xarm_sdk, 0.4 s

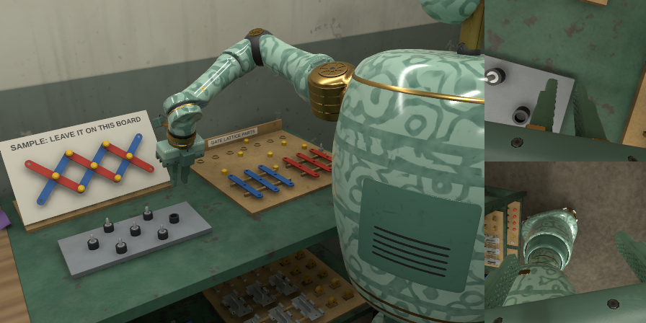R 344 -201 332, 0 0 -100, 0 -100 0, 110. L -39 607 87, 9 25 -96, 93 -36 -1, 20. Base. Camera -804 -140 628, 74 53 -42, 57 -82 -3
right.set_servo_cartesian([343.9, -201.0, 331.8, 179.9, 0.0, 0.0])
right.set_gripper_position(850)
left.set_servo_cartesian([-38.9, 606.6, 87.3, -179.6, -15.3, 68.5])
left.set_gripper_position(152)
base.move(0.0, 0.0, 0.0)

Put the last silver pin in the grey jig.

right.set_servo_cartesian([343.9, -201.1, 331.7, 180.0, 0.1, 0.0])
left.set_servo_cartesian([54.3, 578.1, 87.2, -180.1, -12.5, 68.3])
base.move(0.0, -0.1, 0.0)
